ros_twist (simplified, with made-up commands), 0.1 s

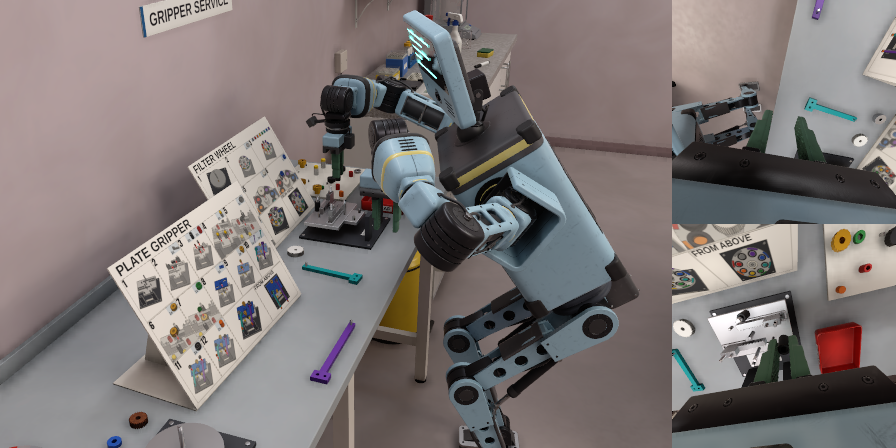R 498 -118 140, 1 0 -100, -24 -97 0, 15. L 350 270 172, -1 1 -100, 97 -24 -1, 32. Base. Camera 321 1596 828, 10 -89 -44, -99 -10 -1

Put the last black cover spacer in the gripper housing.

right_twist: {linear: {x: -0.066, y: 0.193, z: -0.015}, angular: {x: 0.00, y: 0.00, z: 0.00}}
right_gripper: {position: 0.000}
left_twist: {linear: {x: 0.000, y: 0.000, z: 0.000}, angular: {x: 0.00, y: 0.00, z: 0.00}}
left_gripper: {position: 0.032}
cmd_vel: {linear: {x: 0.000, y: 0.000}, angular: {z: 0.00}}
